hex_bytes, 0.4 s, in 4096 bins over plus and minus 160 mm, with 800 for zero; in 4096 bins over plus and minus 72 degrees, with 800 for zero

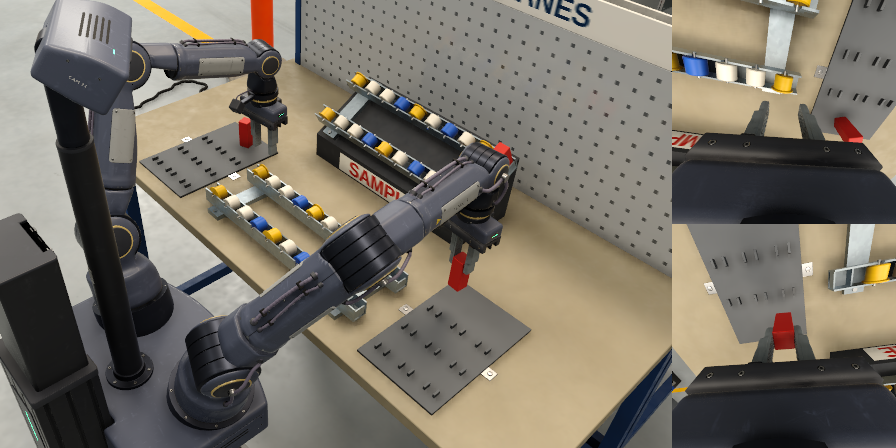R 280 889 952, 0 100 0, -62 0 79, 27. L -130 913 1362, 0 100 0, -75 0 66, 42. Base. Camera 1025, 3 65 76, 100 -4 0

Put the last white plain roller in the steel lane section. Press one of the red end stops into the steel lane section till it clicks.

99BB547FC7F68027BBFFF5ECC038007FC7FC7188F5800800800
